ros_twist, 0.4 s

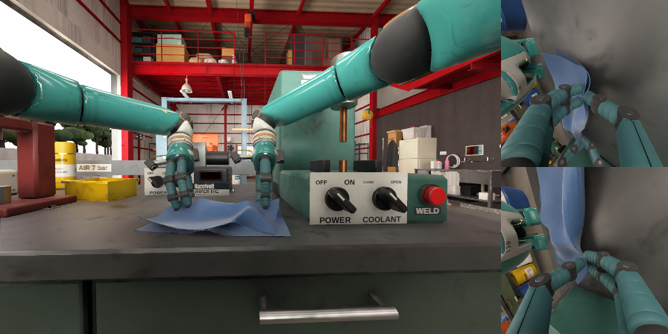R 526 -48 849, -52 5 -85, 85 -7 -52, 0, tips 0 -7 143, 12 6 144, -12 6 145. L 537 122 848, -53 -23 -82, 85 -7 -53, 0, tips 0 6 143, 12 -8 145, -12 -9 146. Camera 180 -4 931, 100 -4 -2, -4 -100 0

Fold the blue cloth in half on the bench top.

right_twist: {linear: {x: 0.081, y: -0.006, z: -0.003}, angular: {x: -0.01, y: -0.09, z: 0.01}}
right_gripper: {position: 0.000}
right_thumb: {thumb_x: 0.000, thumb_y: 0.000, thumb_z: 0.000}
right_index: {index_x: 0.000, index_y: 0.000, index_z: 0.000}
right_middle: {middle_x: 0.000, middle_y: 0.000, middle_z: 0.000}
left_twist: {linear: {x: 0.081, y: -0.008, z: -0.002}, angular: {x: 0.02, y: -0.09, z: -0.02}}
left_gripper: {position: 0.000}
left_thumb: {thumb_x: 0.000, thumb_y: 0.000, thumb_z: 0.000}
left_index: {index_x: 0.000, index_y: 0.000, index_z: 0.000}
left_middle: {middle_x: 0.000, middle_y: 0.000, middle_z: 0.000}
